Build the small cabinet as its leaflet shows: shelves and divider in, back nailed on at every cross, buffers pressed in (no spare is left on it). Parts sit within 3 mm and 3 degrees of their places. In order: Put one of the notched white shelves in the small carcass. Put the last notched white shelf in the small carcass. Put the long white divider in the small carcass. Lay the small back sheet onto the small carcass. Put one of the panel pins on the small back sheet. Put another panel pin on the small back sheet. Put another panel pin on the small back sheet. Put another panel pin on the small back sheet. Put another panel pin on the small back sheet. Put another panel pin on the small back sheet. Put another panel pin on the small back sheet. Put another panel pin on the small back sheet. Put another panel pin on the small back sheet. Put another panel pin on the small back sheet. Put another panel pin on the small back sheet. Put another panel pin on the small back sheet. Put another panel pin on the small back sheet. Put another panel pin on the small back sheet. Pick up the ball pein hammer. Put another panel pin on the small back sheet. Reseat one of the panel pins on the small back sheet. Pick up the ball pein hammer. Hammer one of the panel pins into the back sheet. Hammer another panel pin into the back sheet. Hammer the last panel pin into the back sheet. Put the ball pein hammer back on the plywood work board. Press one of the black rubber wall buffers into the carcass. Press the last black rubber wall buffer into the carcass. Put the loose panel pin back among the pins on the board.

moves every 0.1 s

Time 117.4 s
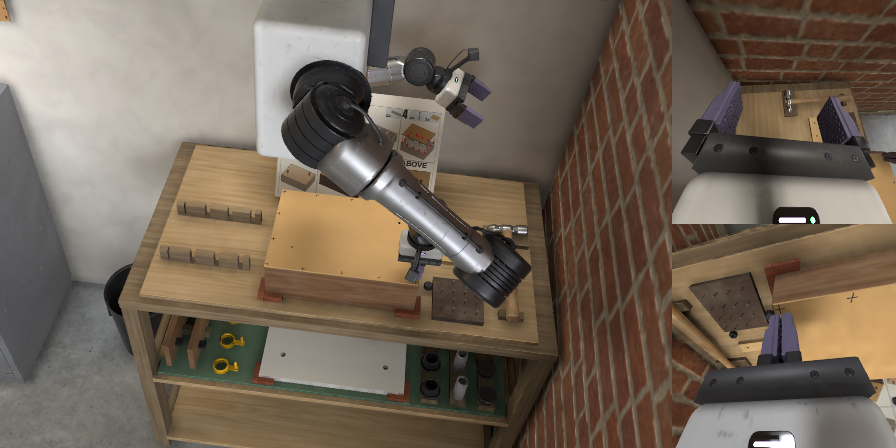C547 R561819515500600499401500511002e577732446 L600764596586544476470505405094e480760614

R501504500
R500504500
R500504500
R500500500
hold
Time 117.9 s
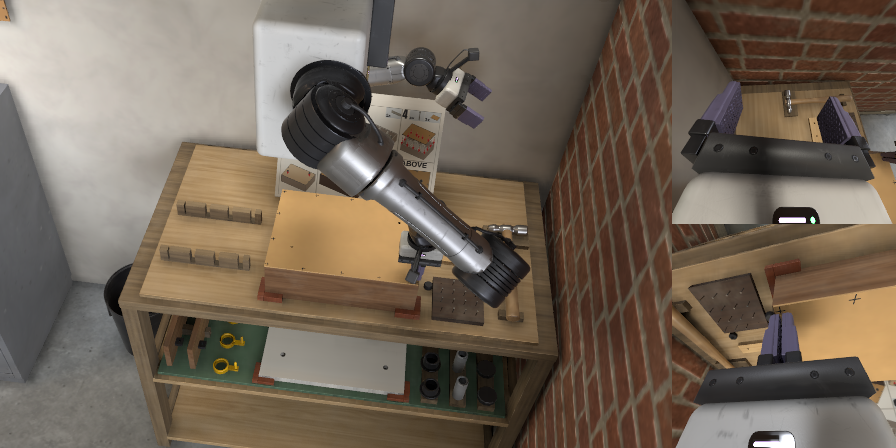C547 R561820515500600499401500511002e576733446 L600764596586544476470506405094e480759614

hold
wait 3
R499500500
hold
R500499500
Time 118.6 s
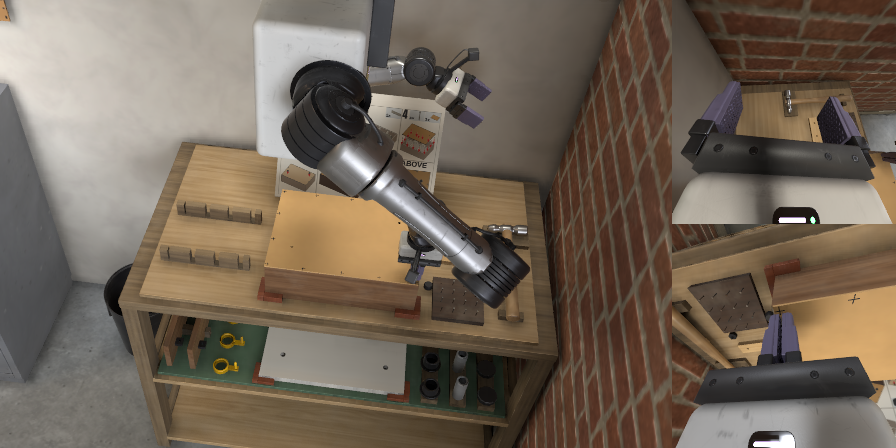C547 R561820515500600499401500511002e576733446 L600764596586544476470505405094e480760614

hold
R501499500
R501499500
R502500500
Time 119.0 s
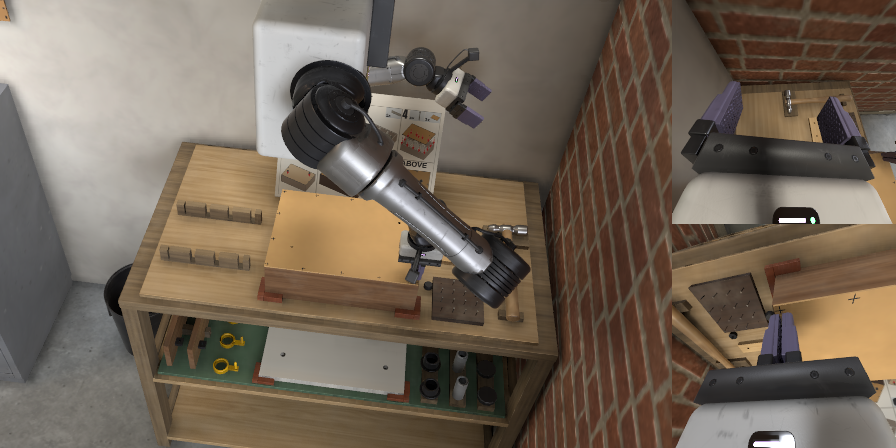C547 R561820515500600499401500511002e576732446 L600764596586544476470505405094e480760614

hold
R500502500
hold
R500502500
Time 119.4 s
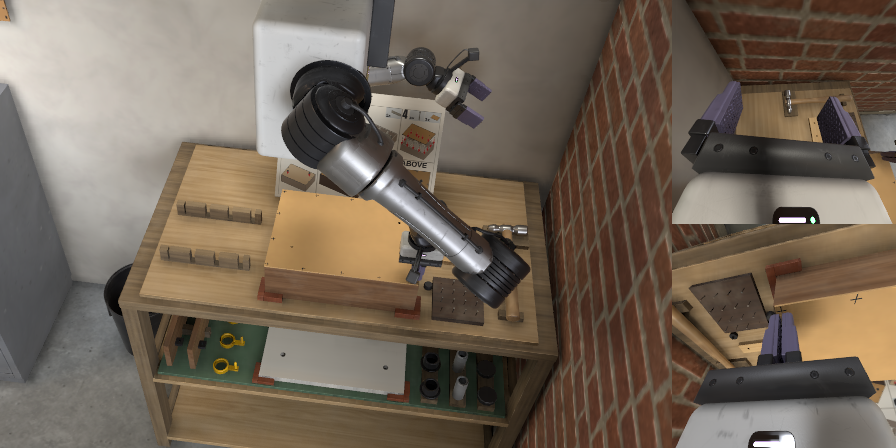C547 R561820515499600499401500511002e576733446 L600764596586544476470505405094e480760614

R500500500
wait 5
R500501500
R500503500
R500506500
R500507500
R500508500
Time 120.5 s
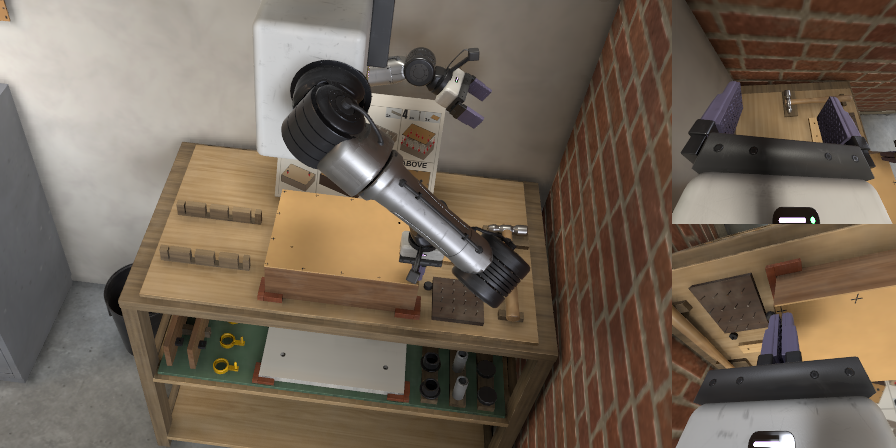C547 R561820515499600499401500511002e576733446 L600764596586544476470506405094e480759614

hold
R499506499
hold
R499506499
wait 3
R499507498
hold
R499507497
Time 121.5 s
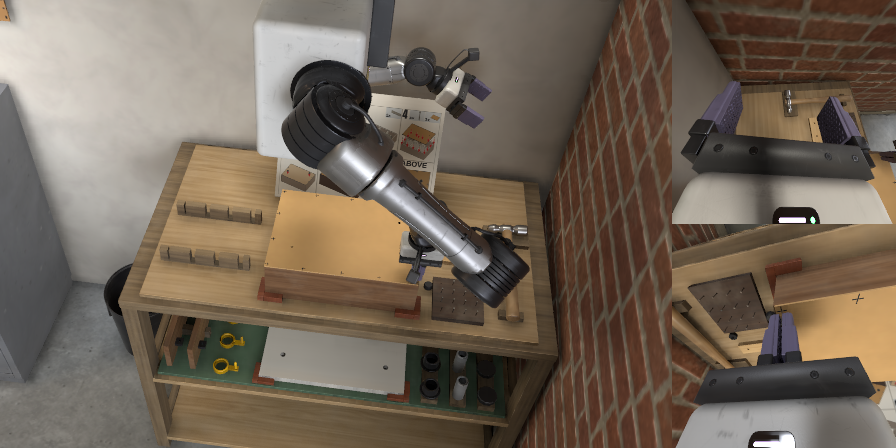C547 R561821515500600499401500511002e576733446 L600764596586544476470506405094e480759614

hold
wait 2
R499508497
hold
hold
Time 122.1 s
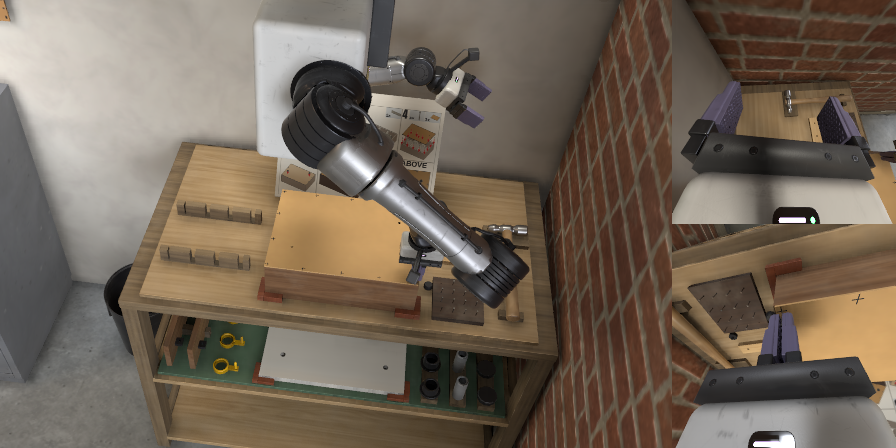C547 R561821515500600499401500511002e576733446 L600764596586544476470506405094e480759614

R499507498
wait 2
R499508498
R499510498
R499512498
R499512497
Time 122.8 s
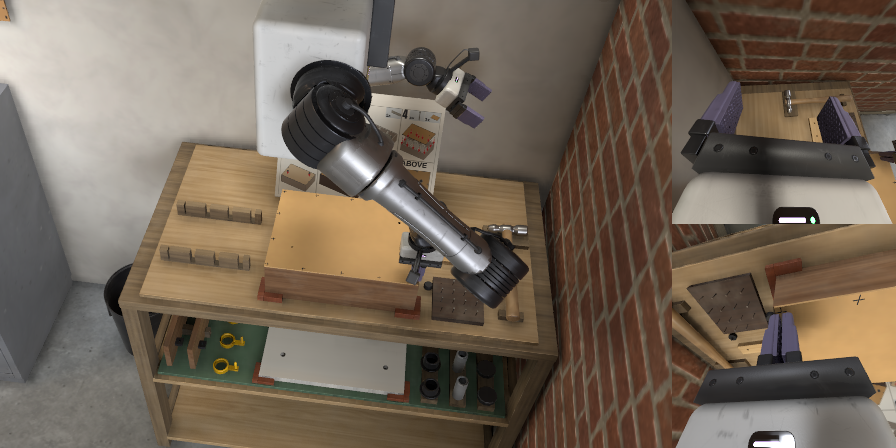C547 R561822516500600499401500511002e576734446 L600764596586544476470506405094e480759614

R499511497
R499512497
R499513497
hold
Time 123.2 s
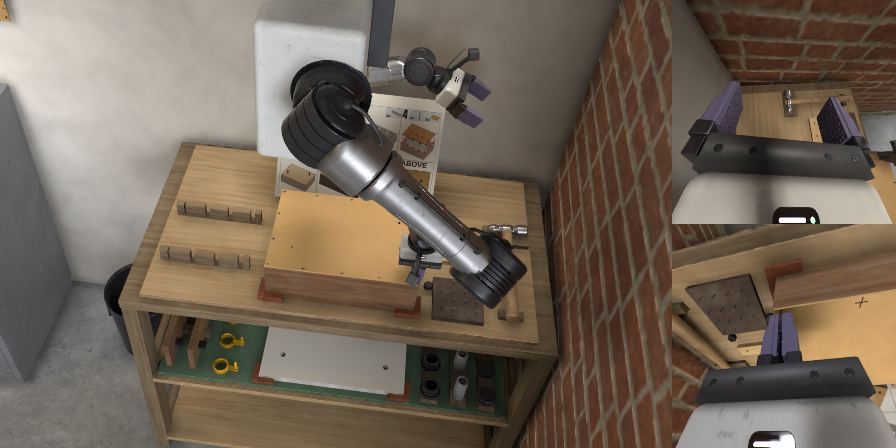C547 R561823516500600499401500511002e575734447 L600764596586544476470506405094e480760614

R499510497
R499511496
R499512496
R499512496
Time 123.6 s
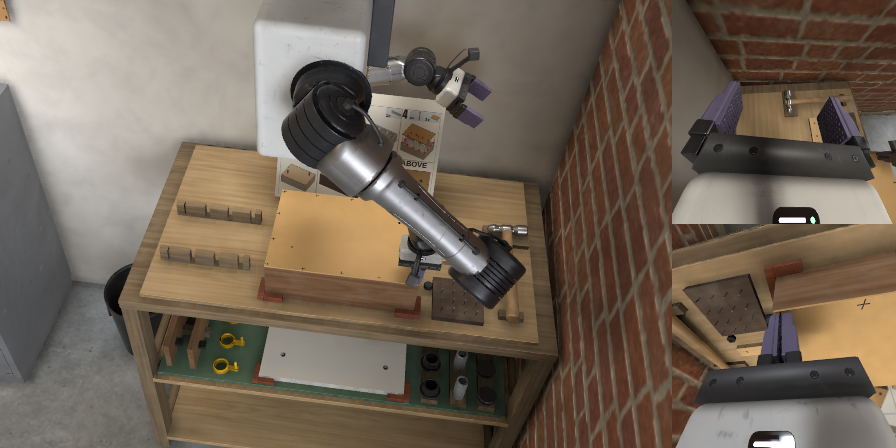C547 R561824516500600499401500510002e575735447 L600764596586544476470506405094e480759614

R499513496
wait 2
R499512496
R499508496
R499505496
R499503496
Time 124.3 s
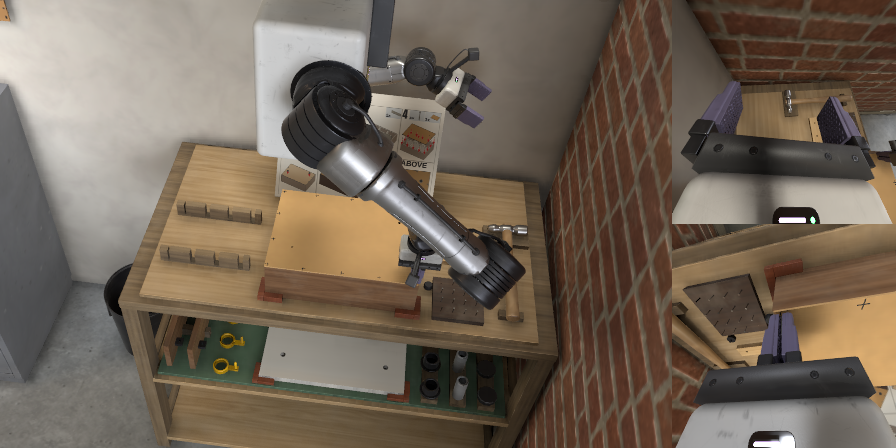C547 R561824516500600499401500510002e575735447 L600764596586544476470506405094e480760614

R499502496
R499501497
hold
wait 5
R500501500500500500514
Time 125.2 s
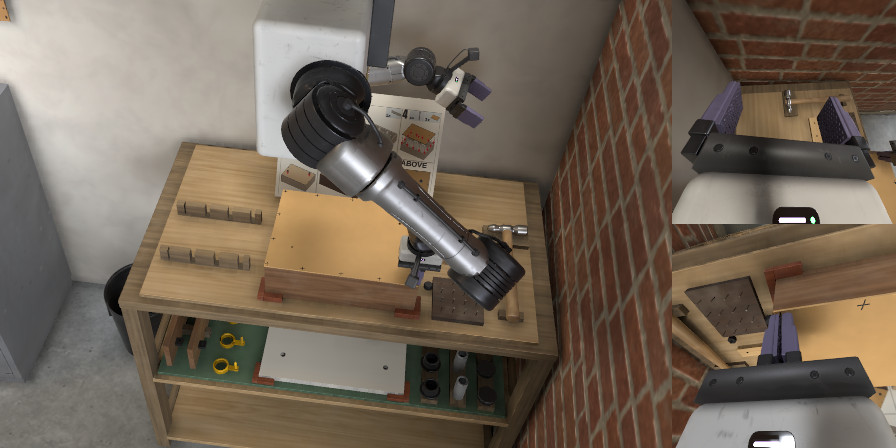C547 R561824515500600499401500511002e575735446 L600763596586544476470506405094e480760614

R500501500500500500512
hold
hold
hold
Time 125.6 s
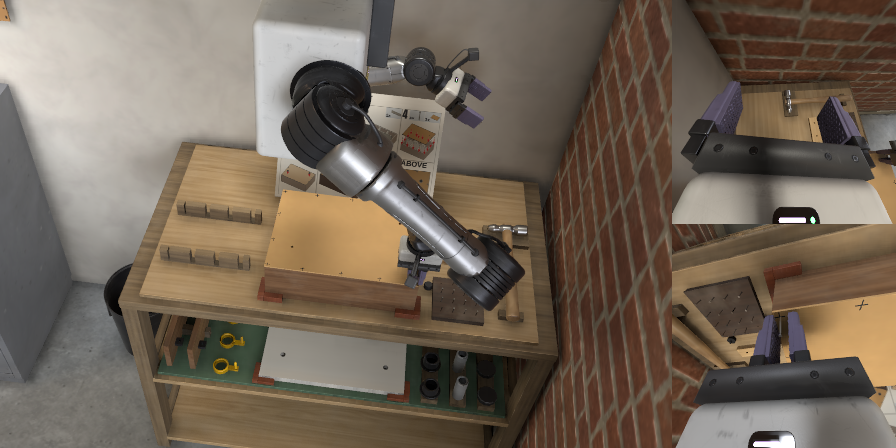C547 R561824515500600499401500511014e575735446 L600764596586544476470505405094e480760614

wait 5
R501500500500500500506
R501497499
R501493500
R500488500
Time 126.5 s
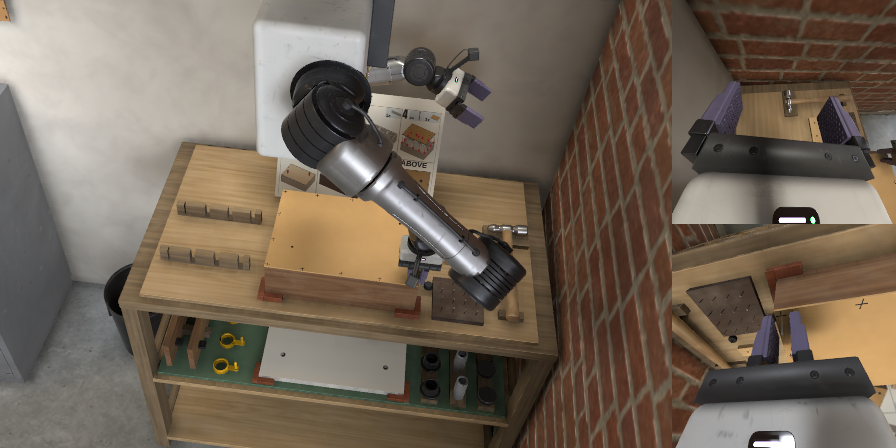C547 R561822515500600499401500511020e575734446 L600764596586544476470505405094e480760614

R500485500
R500484500
R500486500
R500490500
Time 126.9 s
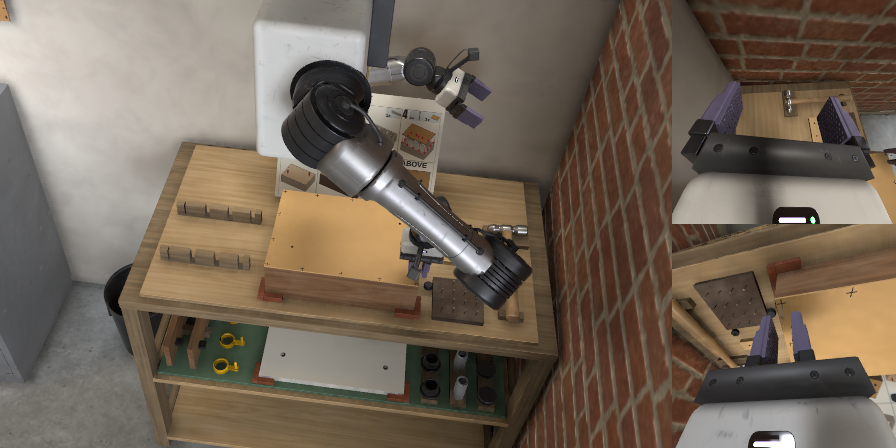C547 R561816515500600499401500511020e577731444 L600764596586544476470505405094e480760614

R500495500
hold
hold
R500500500
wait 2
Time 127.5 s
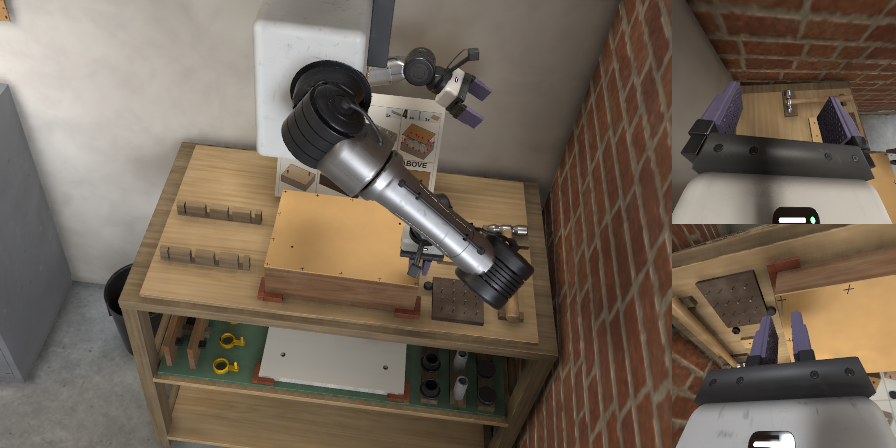C547 R561815515500600499401500511020e577731444 L600764596586544476470506405094e480760614

R500500499500496500500
R499500499500492500500
R499500500500487500500
R499500500500483500500
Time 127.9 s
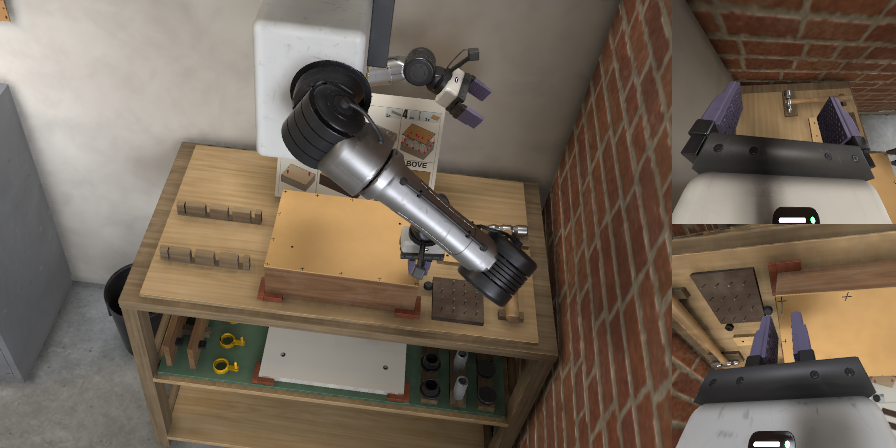C547 R561815515500600499400500497020e578729444 L600764596586544476470505405094e480760614

R499500500500482500500
R498500499500482500500e504495504
R499500499500481500500e500500499
R499500499500481500500e497503496
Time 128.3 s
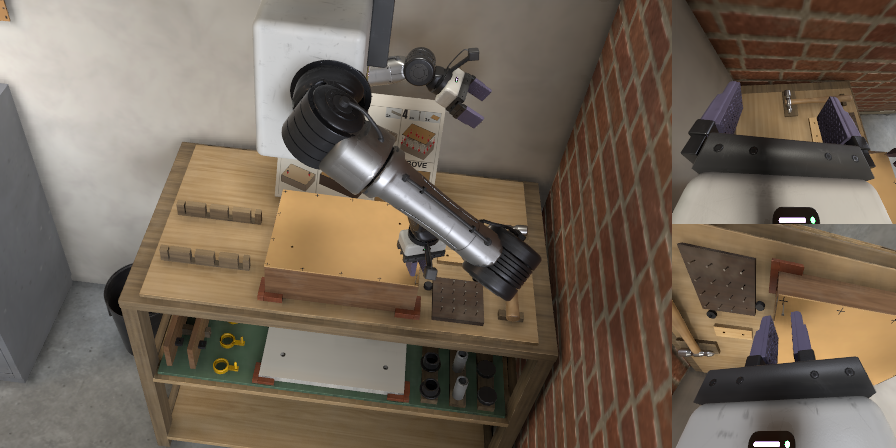C547 R560815514500600499404500471020e580728446 L600764596586544476470505405094e480759614

R498500499500482500500
R498499500500482500500e499501499
R499500500500482500500e497503497
R498500499500482500504
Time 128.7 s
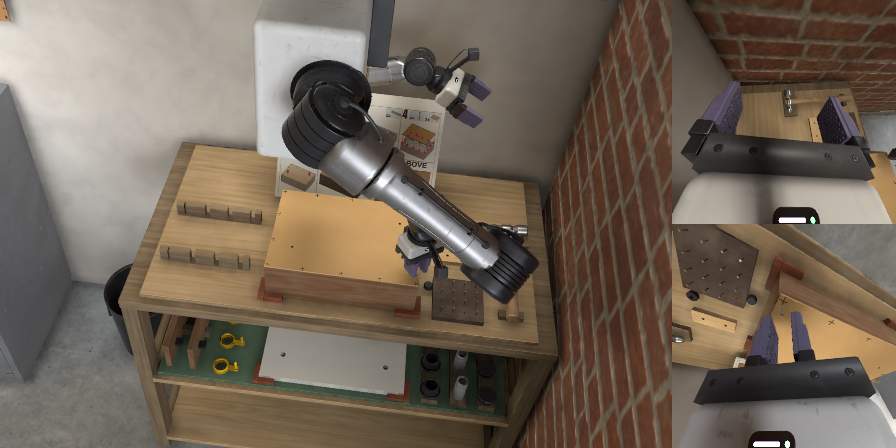C547 R560815514500600499415500448020e579729445 L600764596586544476470505405094e480760614

R498500499500482500500
R499500500500481500500e502498501
R499500499500481500497e498502497
R498500498500482500500
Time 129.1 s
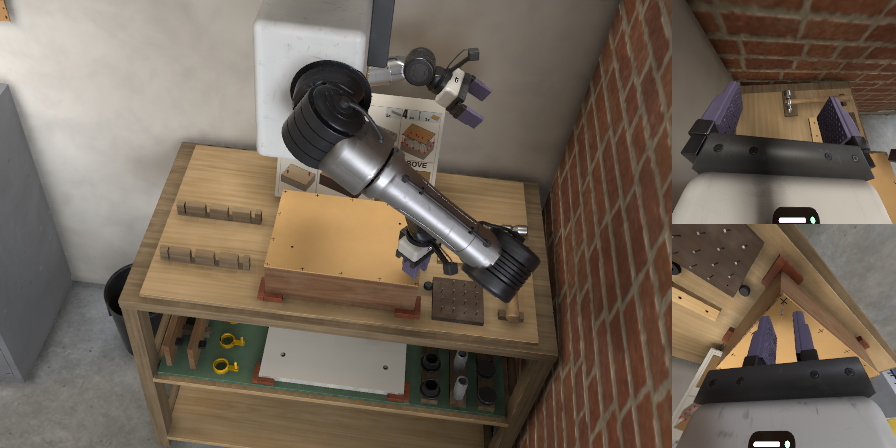C547 R559815513500600499432500427024e579728445 L600764596586544476470505405094e480759614

R499499499500482500500e500500499
R500499500500482500507e498502497
R498500499500482500500
R498500499500482500500e499500499
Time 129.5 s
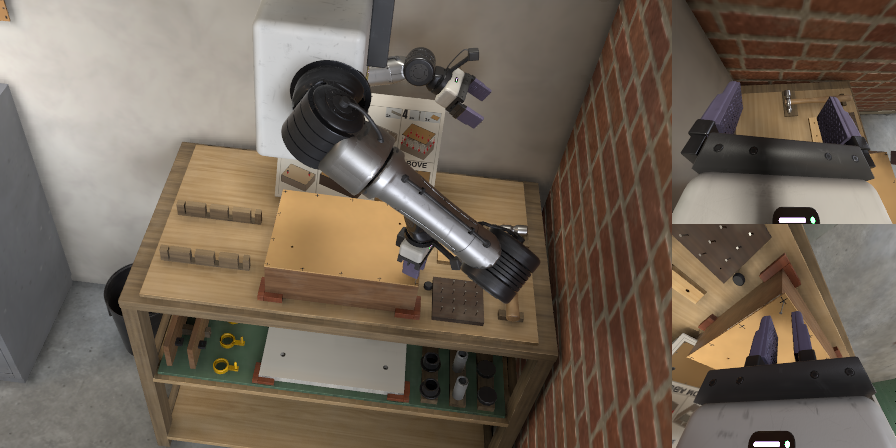C547 R558815513501600500453500412021e579728445 L600764596586544476470505405094e480759614

R499500499500482500500e497503496
R499500498500482500500e495505495
R498500499500482500500
R499500500500482500500
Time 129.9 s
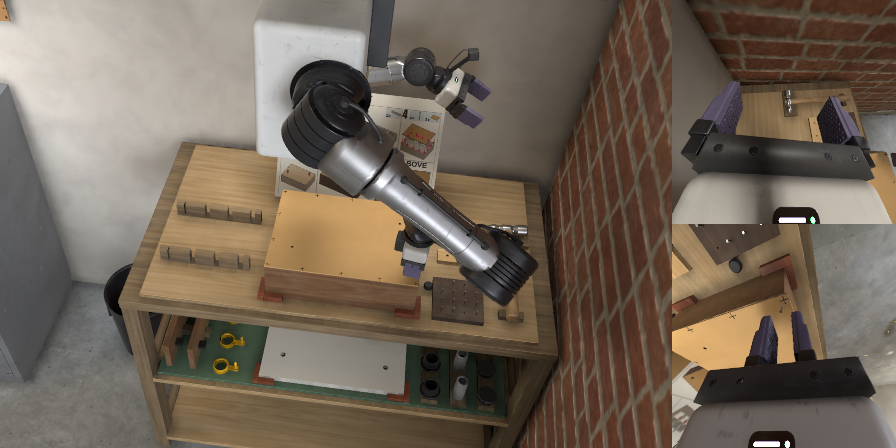C547 R558814512501600500477500403021e578729444 L600764596586544476470505405094e480759614

R499500500500486500500e503497502
R500500499500490500504
R499500499500495500500e498503497
hold
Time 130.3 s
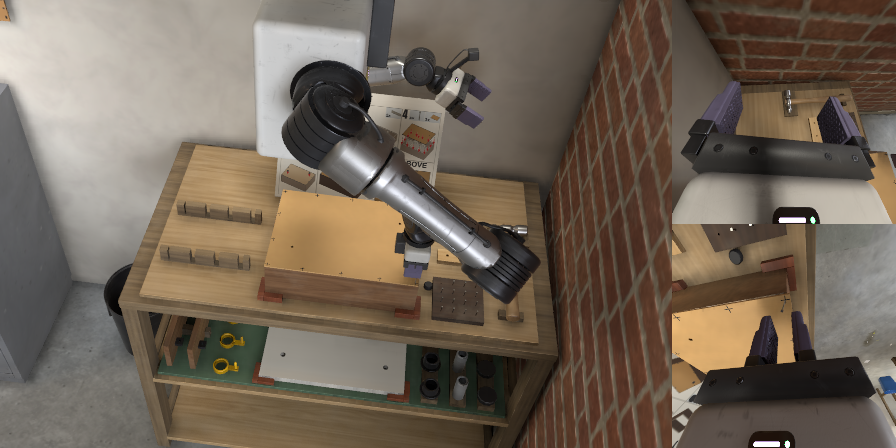C547 R558814512501600500489500401024e579728445 L600764596586544476470505405094e480760614

hold
R500500500500500500497
hold
hold
R500500500500500500507
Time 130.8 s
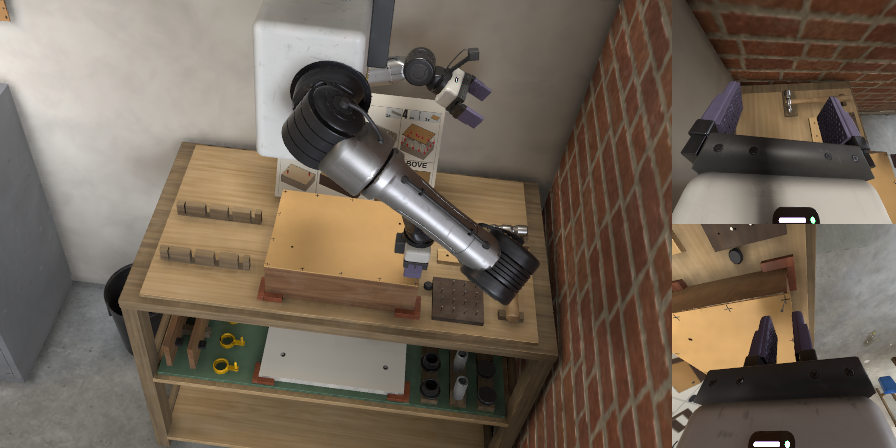C547 R558814512501600500489500401022e579728444 L600764596586544476470506405094e480760614

hold
hold
R500503500
R500506500500500500496
R500509500
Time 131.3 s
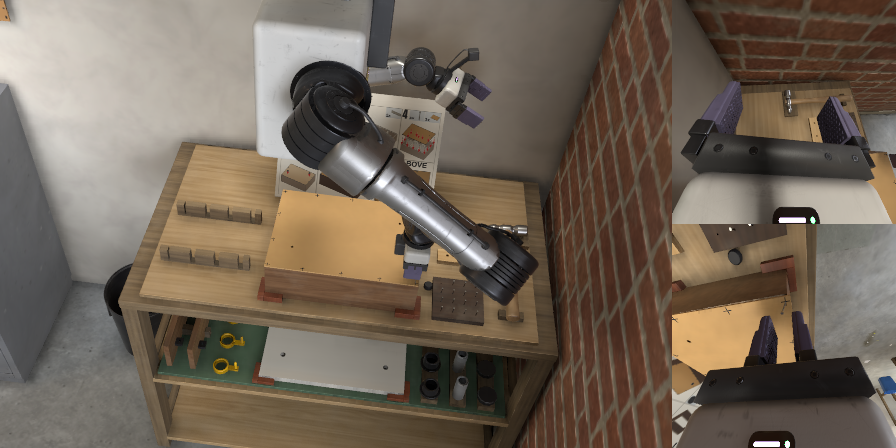C547 R558816512501600500489500401020e579729444 L600764596586544476470506405094e480760614

R500510500500500500494
R500511500
R500512499e492510497
R501510499
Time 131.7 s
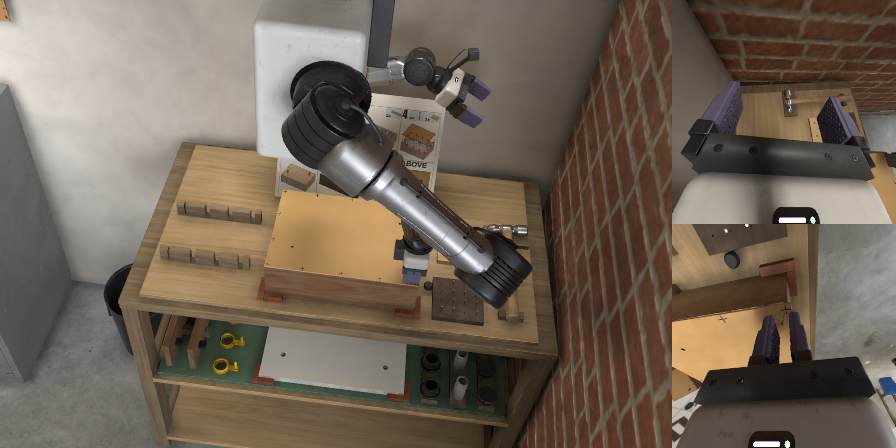C547 R558821512501600500489500401016e577732445 L600764596586544476470506405094e480760614

R500507499
hold
R500501500500500500503
hold
hold
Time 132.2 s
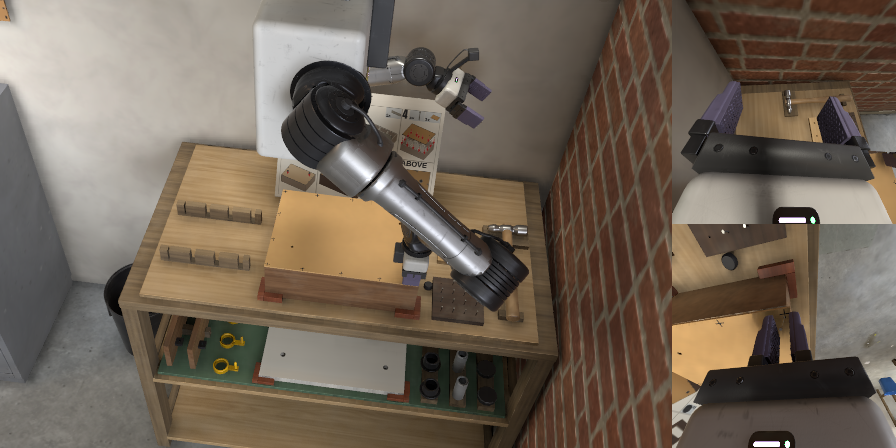C547 R558822512501600500489500401016e576733445 L600764596586544476470505405094e480760614

hold
R500500500500500500503
R500500500500500500495
hold
hold
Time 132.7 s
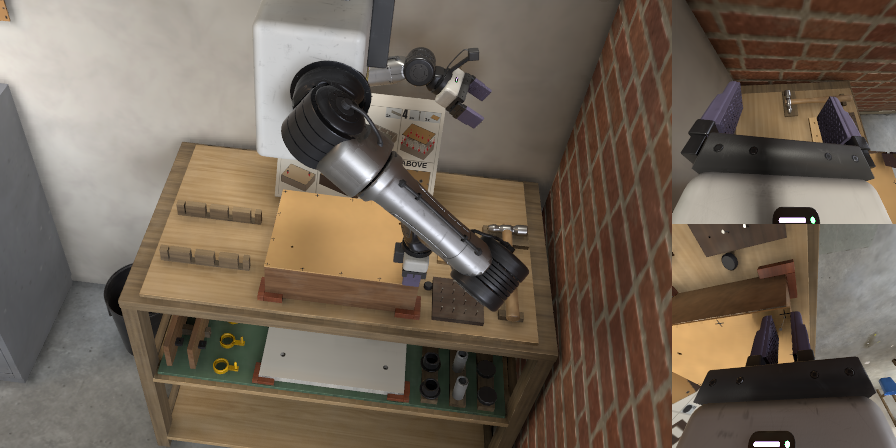C547 R558822512501600500489500401019e576733445 L600764596586544476470505405094e480760614

R500500500500500500490
R500500500500500500497
hold
hold
hold
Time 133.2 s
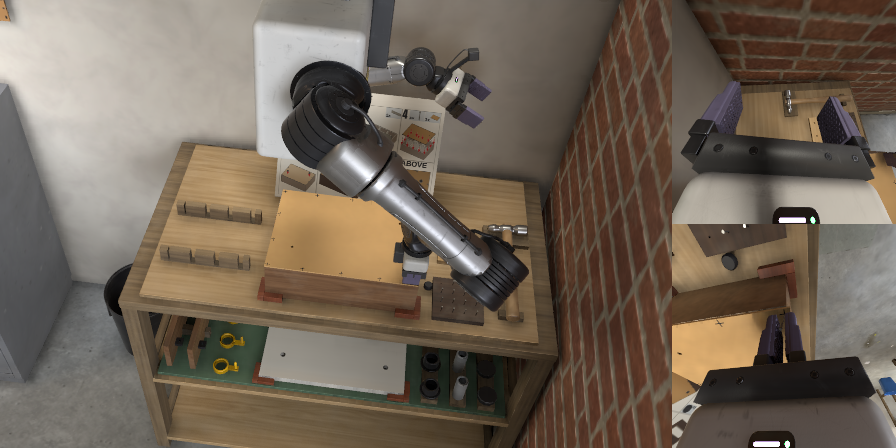C547 R558822512501600500489500401010e576733445 L600764596586544476470505405094e480760614

R500499500500500500497
hold
hold
hold
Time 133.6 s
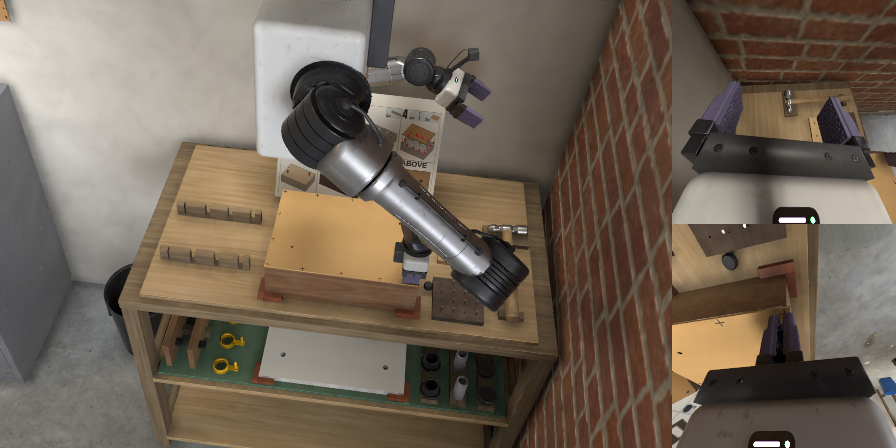C547 R558822512501600500489500401004e576733445 L600764596586544476470505405094e480760614

hold
R500501500500500500495
hold
hold
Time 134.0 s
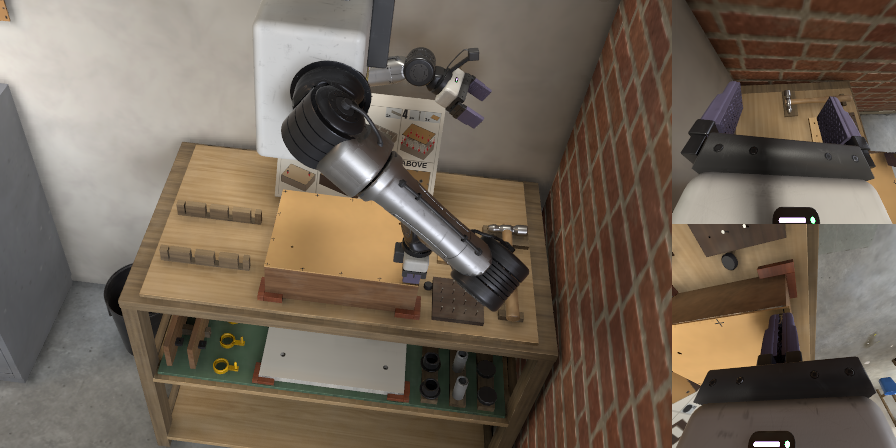C547 R558822512501600500489500401002e576733444 L600764596586544476470505405094e480760614

hold
R500500501
hold
R500500502
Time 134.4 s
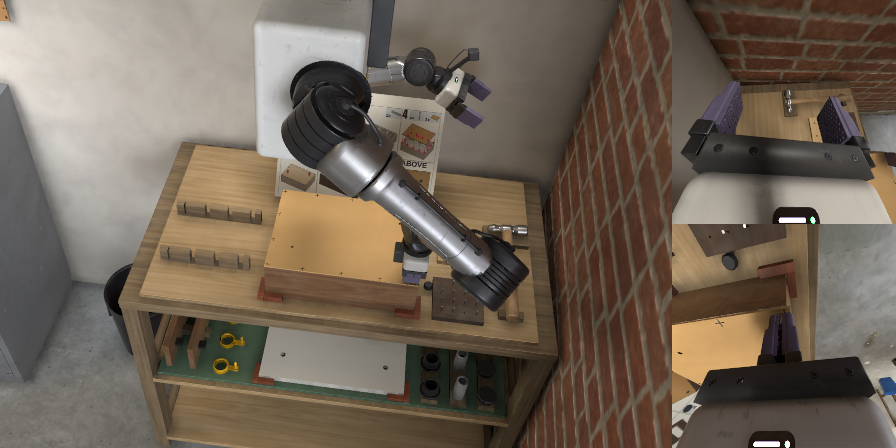C547 R558822512501600500489500401002e576733445 L600764596586544476470505405094e480760614

hold
R500500502
hold
hold
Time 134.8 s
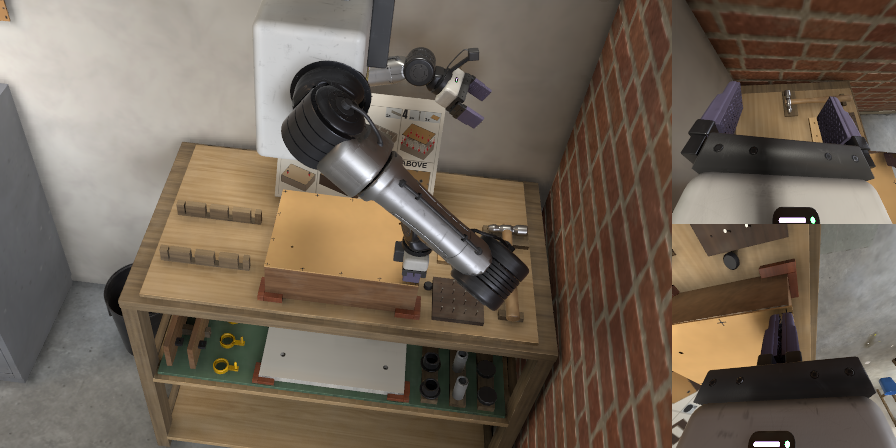C547 R558822512501600500489500401002e576733445 L600764596586544476470505405094e480760614

R500500501
hold
hold
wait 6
R500499500
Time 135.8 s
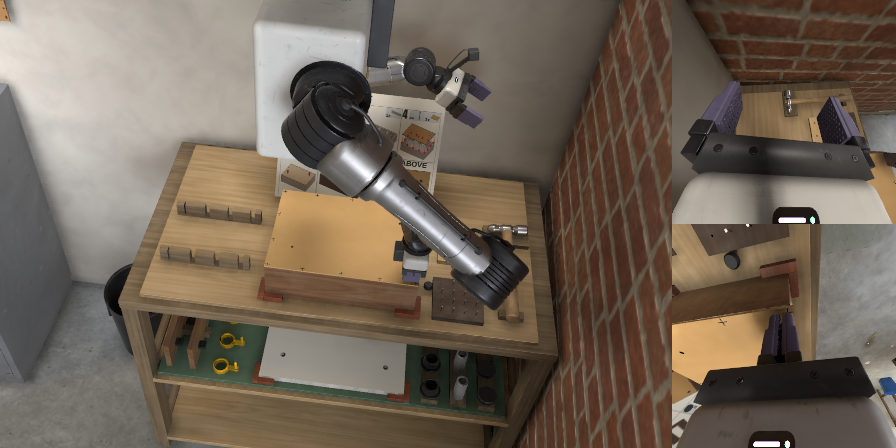C547 R558822513501600500489500401002e576733445 L600764596586544476470505405094e480760614

R500498500
R501497500
R501497500
R500497500
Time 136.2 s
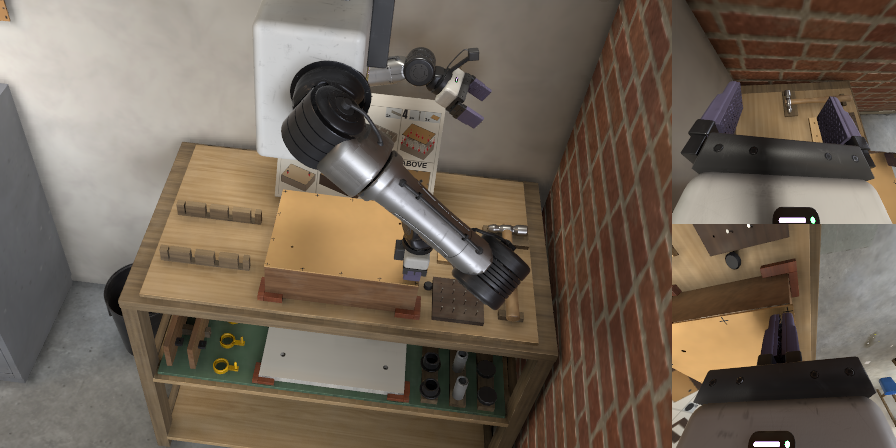C547 R558821513501600500489500401002e576733445 L600764596586544476470505405094e480760614

R500497500
hold
hold
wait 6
R498500497
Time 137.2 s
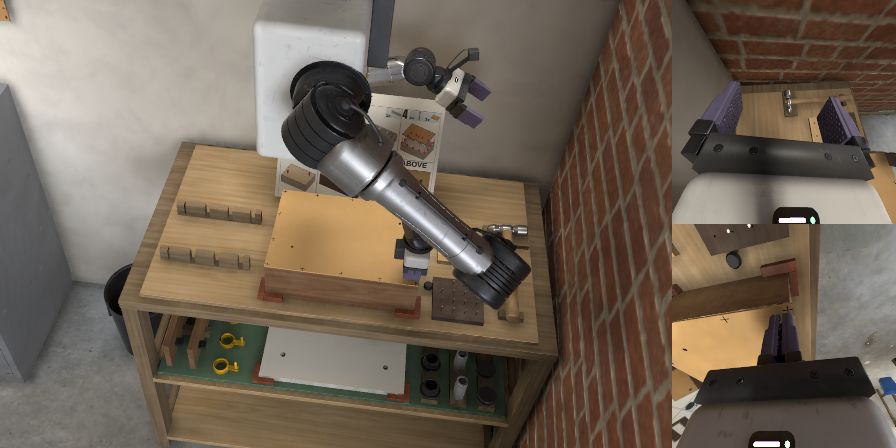C547 R558820513501600500489500401002e576732445 L600764596586544476470505405094e480760614

R496499493
R494499488
R494500485
R495504485e489505483
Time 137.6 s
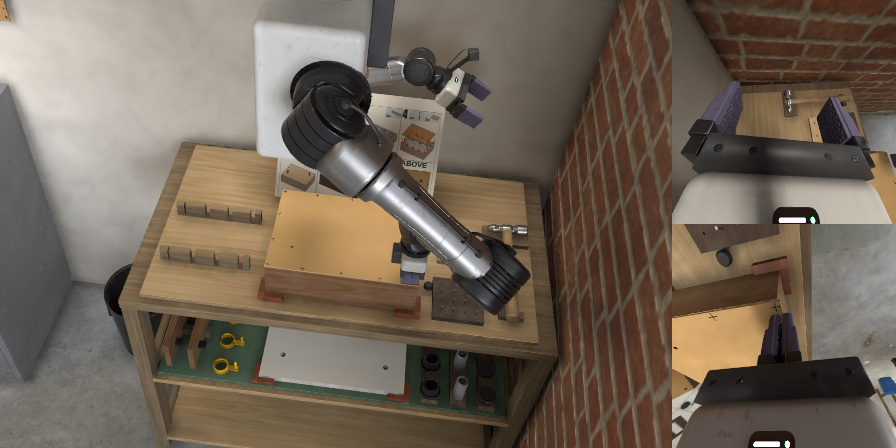C547 R556820509501600500489500401002e575732441 L600764596586544476470505405094e480760614

R496508487e484511482
R497513491
R499515496
R500513499
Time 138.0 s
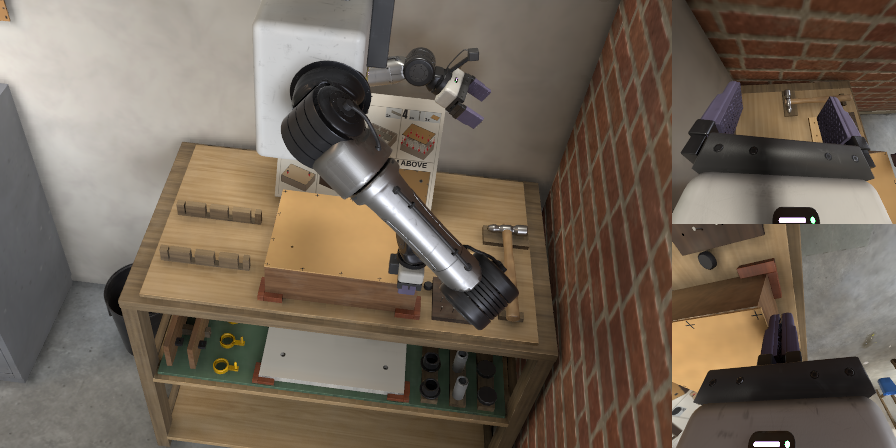C547 R555824505501600500489500401002e570736437 L600764596586544475470505405094e480760614

R499510500
hold
hold
hold
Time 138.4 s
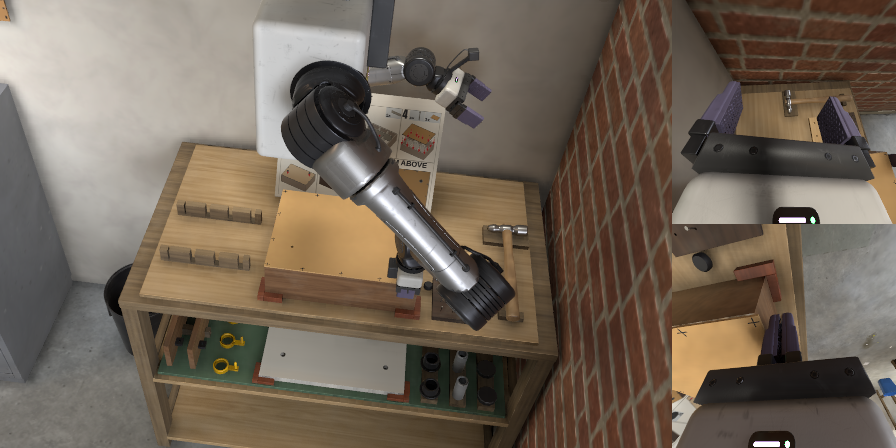C547 R555827505501600500489500401002e570737437 L600764596586544476470506405094e480760614

hold
R500500501
hold
R501500502
R501500502
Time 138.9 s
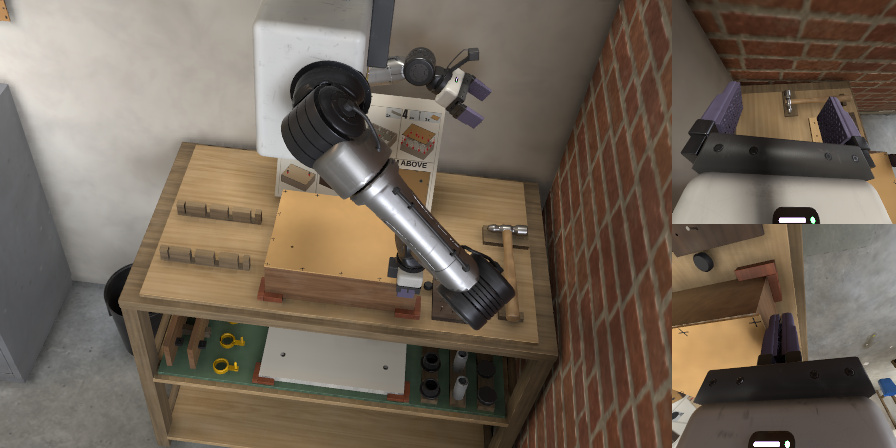C547 R555827505501600500489500401002e570737438 L600764596586544476470505405094e480760614

R500500503
R500500502
R500500502
R501500502
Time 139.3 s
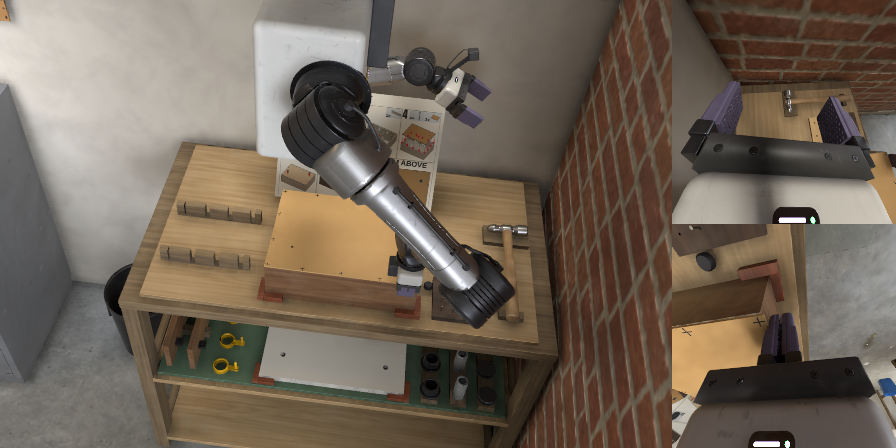C547 R555827506501600500489500401002e570737439 L600764596586544476470505405094e480760614

R500500502
R500500502
R500500502
R500500503
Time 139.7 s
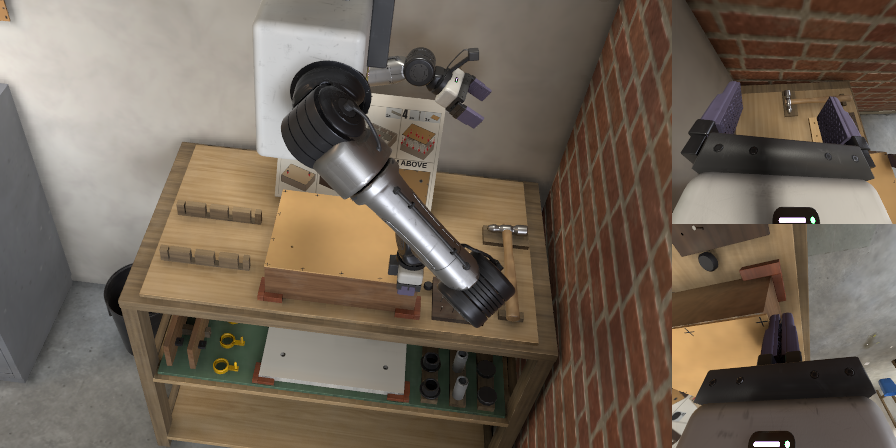C547 R555827507501600500489500401002e570738439 L600764596586544476470505405094e480760614

R500500503
R500500503
hold
R500500503
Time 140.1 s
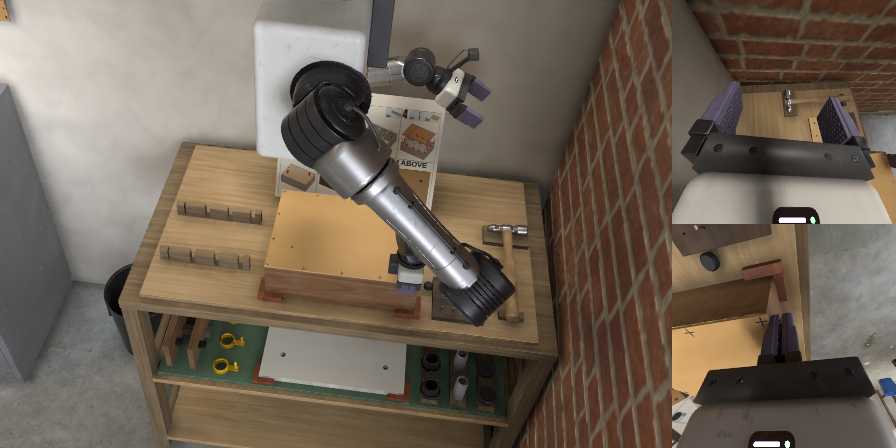C547 R555827507501600499489499401002e570738440 L600764596586544475470505405094e480760614

hold
R500500501
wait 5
R501499498
R503498496
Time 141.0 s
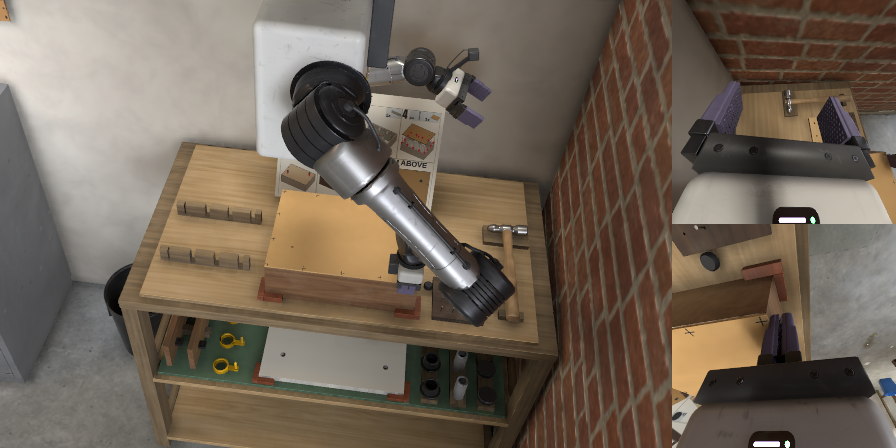C547 R555827507501600500489500401002e570738440 L600764596586544476470505405094e480760614

R506496496
R509494498
R511492499
R512492500
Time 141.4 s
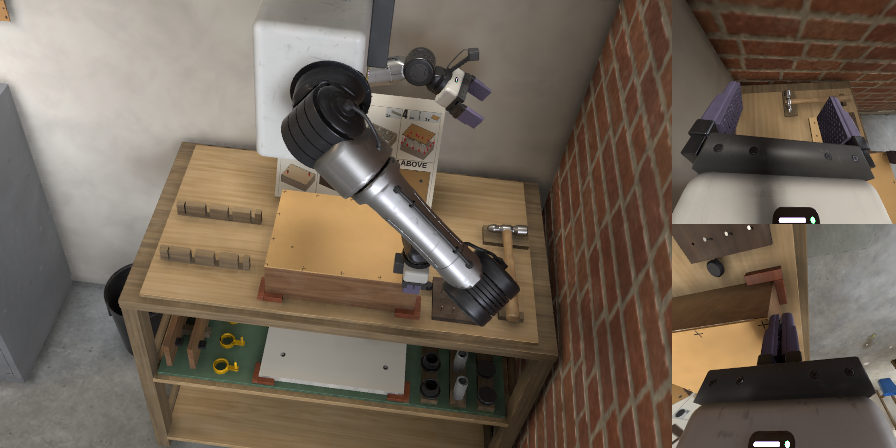C547 R558824506501600500489500401002e572735438 L600764596586544476470506405094e480760614

R509494502
R507496506
R505498509
R503499512
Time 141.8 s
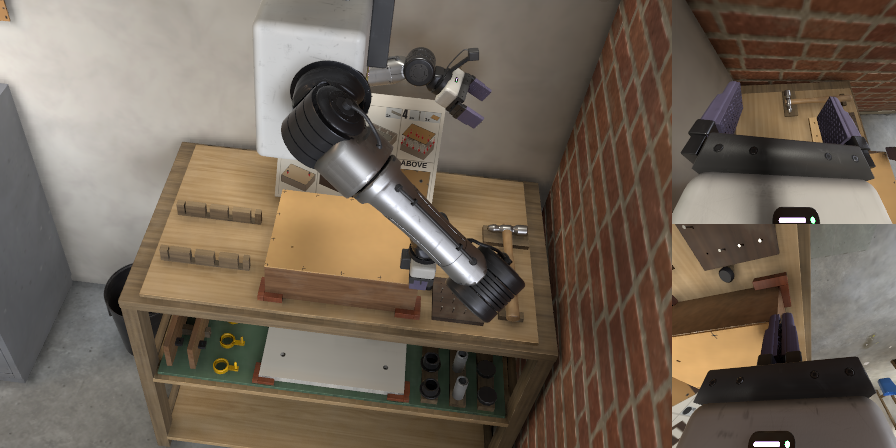C547 R561823508501600500489500401002e573734440 L600764596586544476470506405094e480760614

R502500513
R501500513
R500502508
R499503504
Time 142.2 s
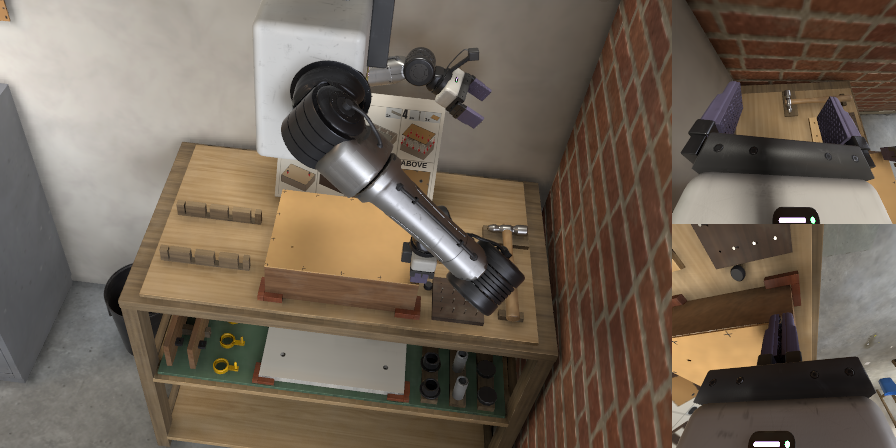C547 R562823513501600500489500401002e574735444 L600764596586544476470506405094e480760614

hold
hold
R500500500
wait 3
R499500500
R498501500
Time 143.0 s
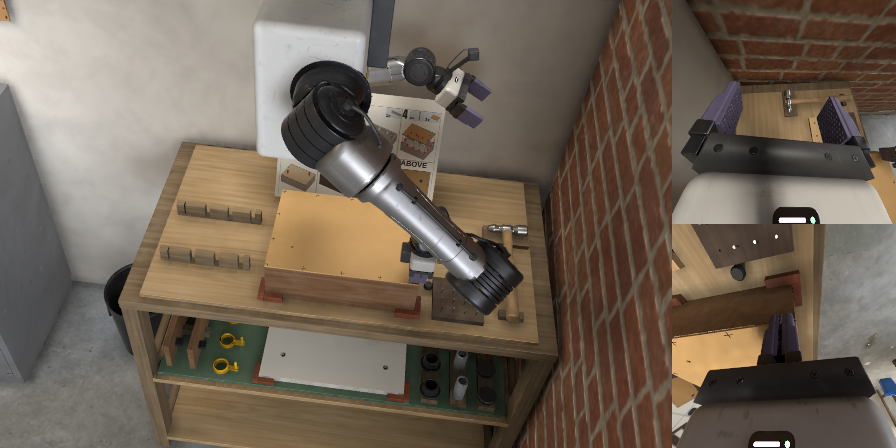C547 R562823513501600500489500401002e574735444 L600764596586544476470505405094e480760614

R497501500
R498500500
R498499500
R498500500
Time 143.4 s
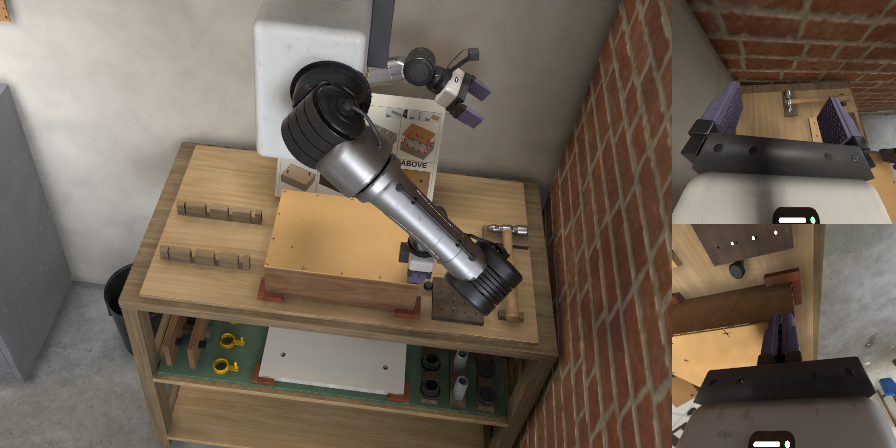C547 R561823513501600500489500401002e573736444 L600764596586544476470506405094e480760614

R498500500
R498500501
R498500501
hold
